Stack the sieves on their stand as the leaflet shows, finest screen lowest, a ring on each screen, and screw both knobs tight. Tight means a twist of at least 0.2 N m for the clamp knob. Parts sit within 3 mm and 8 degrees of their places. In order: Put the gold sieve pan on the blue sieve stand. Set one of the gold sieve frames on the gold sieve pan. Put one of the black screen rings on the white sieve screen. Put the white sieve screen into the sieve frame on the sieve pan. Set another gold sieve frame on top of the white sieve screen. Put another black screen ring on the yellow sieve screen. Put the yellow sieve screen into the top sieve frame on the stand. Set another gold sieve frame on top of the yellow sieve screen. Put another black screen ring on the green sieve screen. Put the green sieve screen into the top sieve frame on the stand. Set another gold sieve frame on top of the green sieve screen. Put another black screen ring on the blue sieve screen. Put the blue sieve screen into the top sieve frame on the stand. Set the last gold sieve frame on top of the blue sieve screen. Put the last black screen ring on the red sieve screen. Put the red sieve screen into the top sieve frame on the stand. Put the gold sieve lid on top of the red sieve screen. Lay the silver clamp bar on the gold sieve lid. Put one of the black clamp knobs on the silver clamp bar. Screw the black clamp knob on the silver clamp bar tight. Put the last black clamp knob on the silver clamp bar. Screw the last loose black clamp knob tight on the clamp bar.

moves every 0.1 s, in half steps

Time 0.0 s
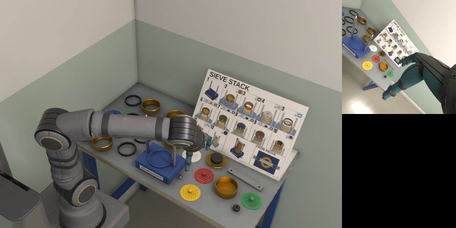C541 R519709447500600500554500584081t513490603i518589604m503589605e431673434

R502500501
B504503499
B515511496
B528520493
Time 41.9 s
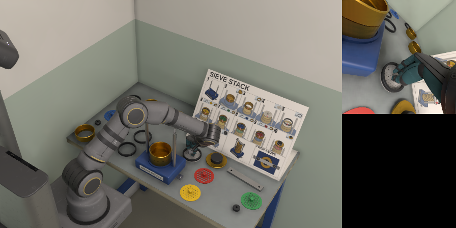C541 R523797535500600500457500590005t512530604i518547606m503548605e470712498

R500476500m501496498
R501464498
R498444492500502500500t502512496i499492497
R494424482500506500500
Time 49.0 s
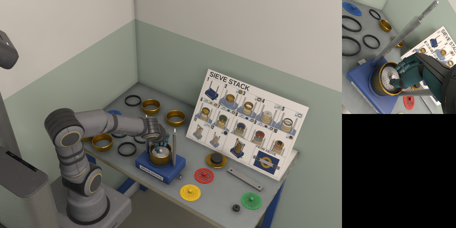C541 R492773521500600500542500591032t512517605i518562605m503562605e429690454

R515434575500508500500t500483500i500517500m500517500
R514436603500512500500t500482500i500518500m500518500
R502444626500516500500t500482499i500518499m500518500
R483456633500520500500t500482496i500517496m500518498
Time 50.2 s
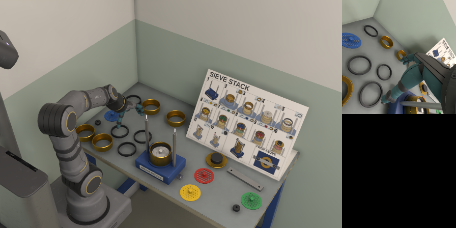C541 R459769551500600500571500571081t512483600i518595601m503596602e423689462

R366564492500526500500
R371568491500524500500
R389572490500520500500
R408570493502516501500
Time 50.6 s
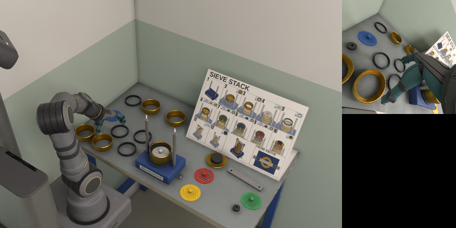C541 R440779549501600499579499562081t512483600i518595601m503596602e421690465

R435560495501512503500
R457546497501508503500
R477530500
hold
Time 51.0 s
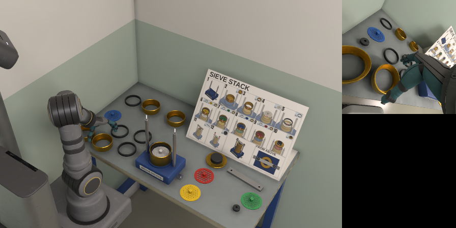C541 R433786549501600500581500558081t512483600i518595601m503596602e426689472

R497508501
hold
hold
hold
hold
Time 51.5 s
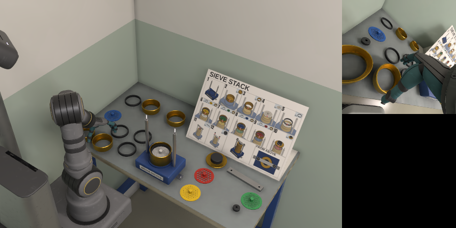C541 R432787549500600500582500558081t512483600i518595601m503596602e428689474

R500514500502500501500
R499526502
R499540502
R502542501
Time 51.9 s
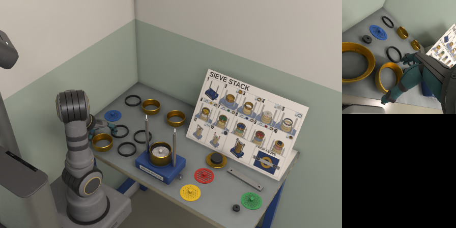C541 R432791549500600500582500558081t512483600i518595601m503596602e431690477

R502538501
R501528498
R500516500
hold
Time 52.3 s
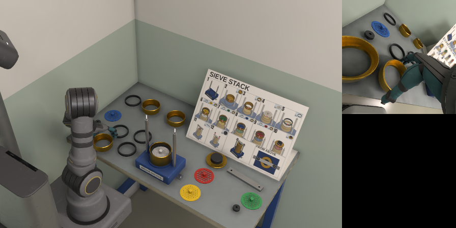C541 R432795549500600500582500558081t512483600i518595601m503596602e436691483

hold
Rt501505503i500497502m500497502
Rt500510504i500492504m500491503
Rt500514504i500487504m500488503
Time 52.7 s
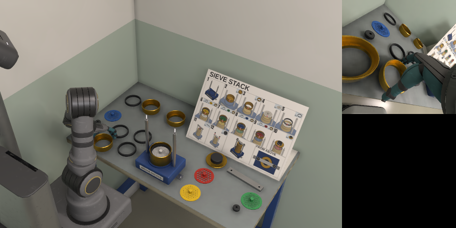C541 R432795549500600500582500558081t513488603i518591603m503591604e436691483

Rt500513503i500487503m500488502
Rt500508501i500494501m500493501
Rt500496499i500496501m500499500
Rt500506501i500491502m500497500
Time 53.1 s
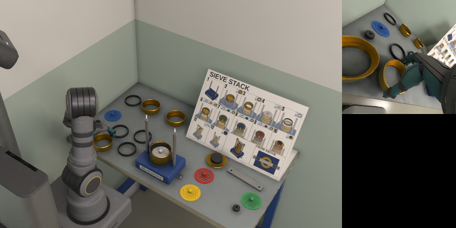C541 R432795549500600500582500558081t512491603i518584605m503585605e436691483

Rt500516502i499485502m500494500
Rt501521503i499486502m500493501
Rt501521503i499484502m500488500
R503500499t501525504i499479500m500487500
hold
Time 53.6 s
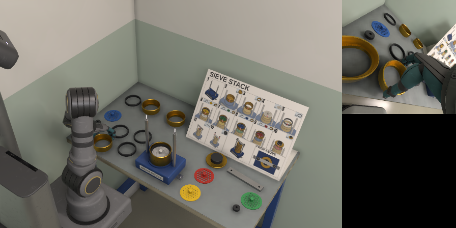C541 R432795549500600500582500558079t513491603i518582605m503582605e436691483

Ri500481500
hold
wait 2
R502496501
R502492501
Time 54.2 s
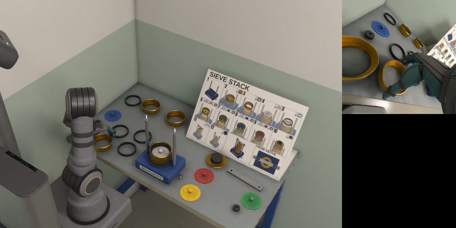C541 R432795549500600500582500558079t513490603i518581605m503582605e436691483

R502486501
R501478498
R504466498
R517450499
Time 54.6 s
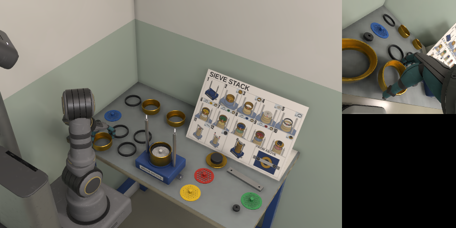C541 R432793549500600500582500558079t513490603i518582605m503582605e433690480

R535434500498498499500t499527504m501489500
R562422503500494500500
R587414504500490500500
R607412505502488501500
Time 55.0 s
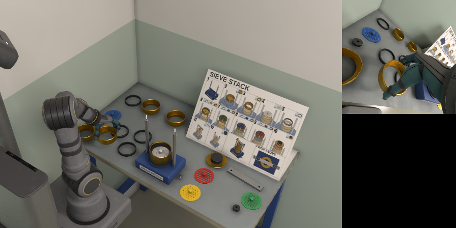C541 R440782549500600499580500559079t512490603i519581605m504582605e422689468

R620414504501486498500
R628422502501484498500t501528504i498482501
R633428498501484498500
R635434494501484498500
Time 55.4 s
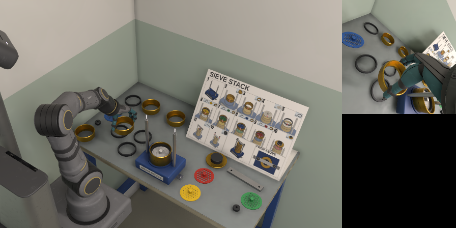C541 R458770550500600500576500565079t512490603i518582605m503582605e421690462

R637440488501484498500
R638448479498482499500
R638454468498482499500
R632466446499480497500
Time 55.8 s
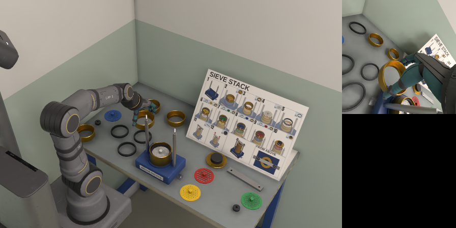C541 R478762547499600500570501572079t512490604i518582605m503583605e426689462

R618480423501480498500
R591498399501480498500t502527503
R561514383501482498500
R525530388499484497500
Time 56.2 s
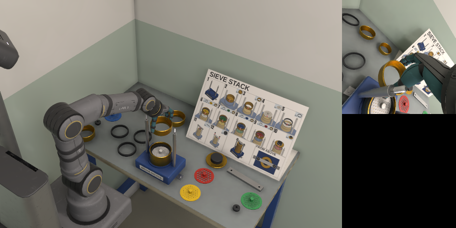C541 R494760534499600500562500578079t513491604i518582605m503583605e427689459

R501540404498488499500
R486540432498490499500
R482536456
R489526477
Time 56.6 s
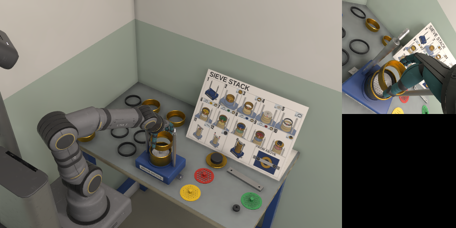C541 R493766522500600501558499582078t513491604i518582605m503583605e425691451

R495516490
hold
Rt499527503i499481500
hold
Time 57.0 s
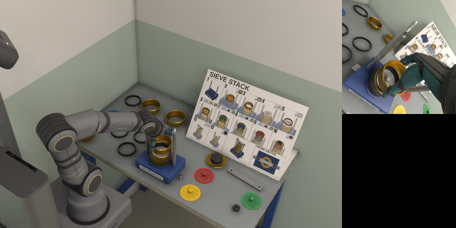C541 R492768520500600500557500582078t513492604i518582605m503583605e424691451

hold
hold
R502502501
R500508500
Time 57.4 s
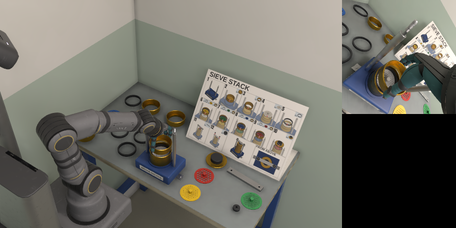C541 R492768520500600500557500582078t512491604i518582605m503582605e424691451

R500512500
R500514500
R502516501
R502516501
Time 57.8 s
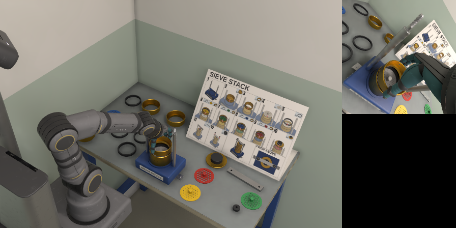C541 R492770520500600500557500582078t512491604i518582605m503582605e425691451

R502516501
R500512500
hold
hold
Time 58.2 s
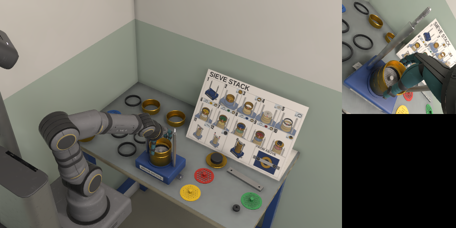C541 R492772520500600500557500582078t512491604i518582605m503582605e426691452

Rt502527503m501489499
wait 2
R502502501t501516503i499489501m501493500
Rt500503500i500498500m500499500
Rt500499500i500501500m500501500
Rt500499500i500501500m500502500
Rt500499500i500502500m500502500
Rt500499499i500502500m500502500
Rt500494497i500508499m500507499
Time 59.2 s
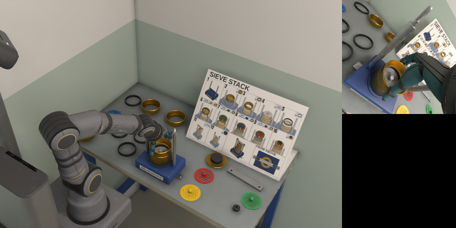C541 R492772520500600500557500582081t512488603i518585604m503585605e426691452

Rt500493496i500509498m500508499
Rt500497498
Rt500502501i499501499m500503499
Rt502503501
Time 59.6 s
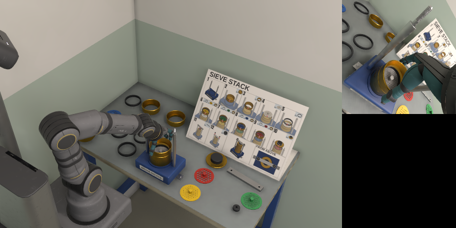C541 R492772520500600500557500582081t513483600i518592603m503593604e426691452

Rt502502501
hold
Rt499500500i500503498
R502494501i501504497
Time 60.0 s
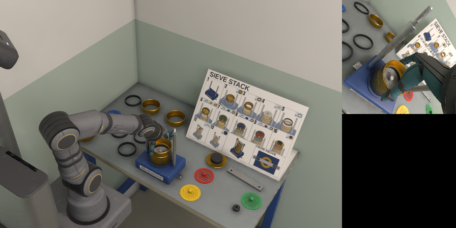C541 R492772520500600500557500582081t514486601i517590604m503593603e426691452

R502478501i501504497
R499460502500498500500i501504497
R491440504500494500500i500503498
R476424509500486500500i500502498
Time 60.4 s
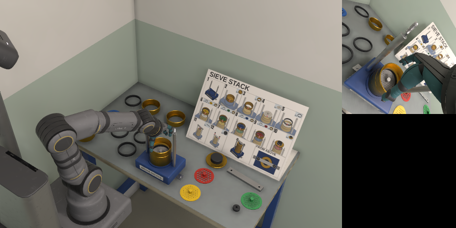C541 R491766521500600500556500583081t513486601i518590604m503593603e424691450

R453410518500476500500
R429414527499464502500
R408434539499452502500
R397470549499444502500
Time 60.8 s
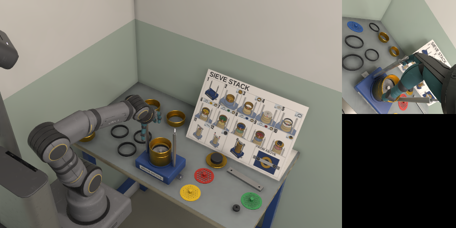C541 R481754525501600500540500592081t513486601i518589604m503593603e420694444

R395514560499440502500
R403552562501440503500
R414582562501442503500
R428602559502446501500
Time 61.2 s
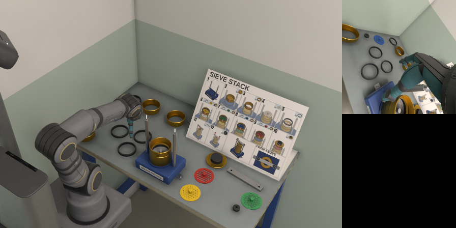C541 R466761534500600500510500600081t513486601i518589604m503593603e425693443

R441616553502452501500
R453620546500458500500
R465614537500466500500
R475598525500476500500
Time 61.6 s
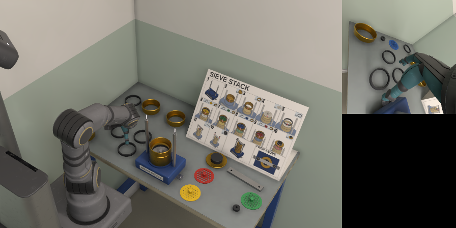C541 R459778541499600500487500599081t513486601i518590604m503593603e435690454

R486576515501484498500
R495552509
R500532504
R501518503
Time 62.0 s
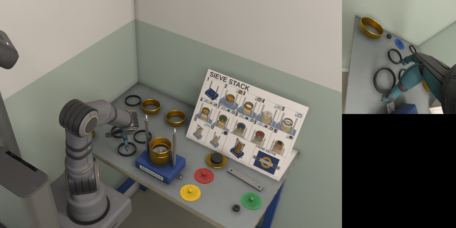C541 R457786542500600500482500598081t513486601i518590604m503593603e437689464

hold
hold
hold
hold
hold
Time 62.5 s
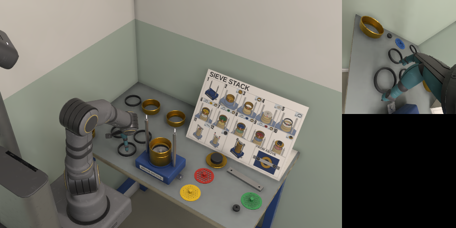C541 R457787542500600500482500598081t513486601i518590604m503593603e437689465

R500518500
R500538500
R500556500
R503560499
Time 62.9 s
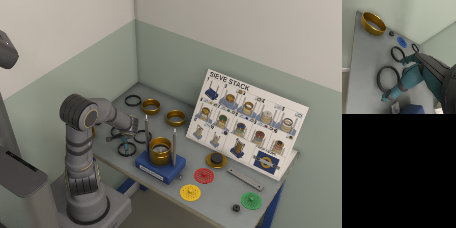C541 R457793542500600500482500598081t513486601i518590604m503593603e437689470

R503552499
R504538500
R504524500
hold
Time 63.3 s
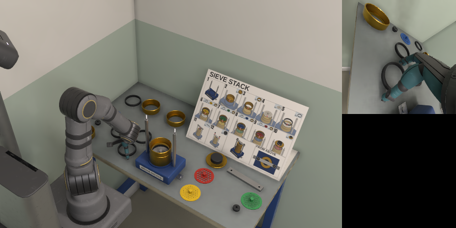C541 R457799542500600500482500598081t513486601i518590604m503593603e434690480

hold
Rt500502501i500496501m500497501
Rt500507503i500491502m500492502
Rt500511503i500487501m500488501
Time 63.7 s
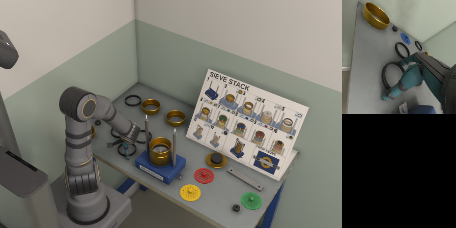C541 R457799543500600500483500598081t513487602i518585606m503591604e434690481

Rt500511503i500491500m500489501
Rt500508501m500489501
Rt500493498i500505499
Ri500505500
